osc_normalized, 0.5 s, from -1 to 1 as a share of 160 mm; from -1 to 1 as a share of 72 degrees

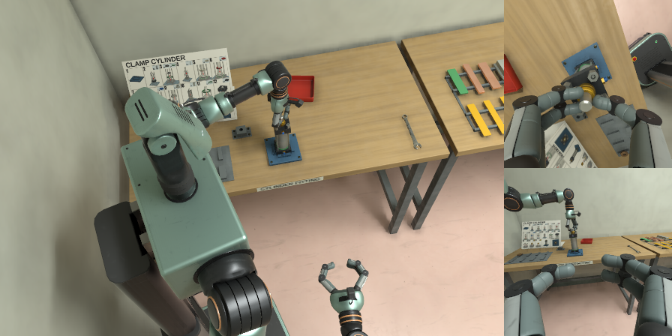R 384 -117 1082, 34 94 -3, 94 -34 0, 34, tips 0 -26 129, 12 25 131, -12 25 131. L 464 457 1041, 1 0 -100, -70 -71 -1, 11, tips 0 15 130, 12 -14 131, -12 -14 131. Base. Camera 68 -492 2317, 14 53 -84, 92 -39 -9

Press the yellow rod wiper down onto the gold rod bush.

[0.000, 0.000, 0.000, 0.000, 0.000, 0.000, 0.46, 0.000, 0.000, 0.000, 0.000, 0.000, 0.000, 0.000, 0.000, 0.000, 0.004, 0.006, -0.020, 0.000, 0.000, 0.000, 0.82, 0.000, 0.000, 0.000, 0.000, 0.000, 0.000, 0.000, 0.000, 0.000, 0.000, 0.000, 0.000]
